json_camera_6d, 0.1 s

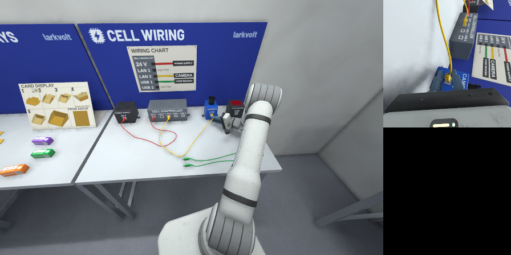R 151 -58 950, -76 -20 62, -35 -68 -64, 22. Base. Head -16 43. Camera 654, 0 -73 -68
{"arm": {"position": [0.151, -0.058, 0.950], "rotation": [-0.557, 0.701, -0.446, -0.346, -0.683, -0.643], "gripper": 0.022}, "base": [0.000, 0.000, 0.000], "head": [-0.287, 0.746]}

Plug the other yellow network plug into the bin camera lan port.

{"arm": {"position": [0.149, -0.058, 0.951], "rotation": [-0.557, 0.700, -0.447, -0.345, -0.684, -0.643], "gripper": 0.009}, "base": [0.000, 0.000, 0.000], "head": [-0.285, 0.746]}
